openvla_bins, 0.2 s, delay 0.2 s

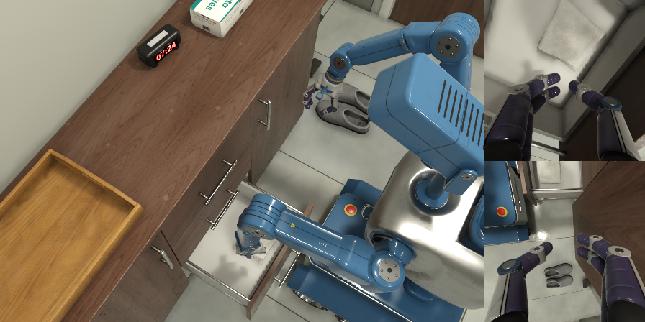R 251 -180 1580, -23 54 81, -82 -55 13, 36, tips 0 -27 145, 12 26 147, -12 26 146. L 34 332 1728, 7 34 94, 99 5 -9, 12, tips 0 15 146, 12 -14 146, -12 -14 146. Camera 1955, -2 -44 -90

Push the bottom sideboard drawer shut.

128 128 128 128 128 128 73 128 128 128 128 128 128 128 128 128 135 130 110 123 143 178 25 128 128 128 128 128 128 128 128 128
